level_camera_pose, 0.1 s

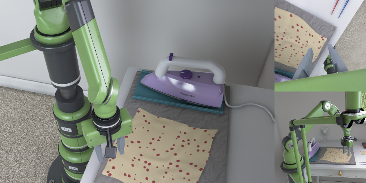R -71 684 459, 0 100 1, -91 0 -41, 46. Camera 769, 0 70 71, 100 0 0
R482671365500600501409500459046

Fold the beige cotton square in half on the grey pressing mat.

R482673364500600500409500459046
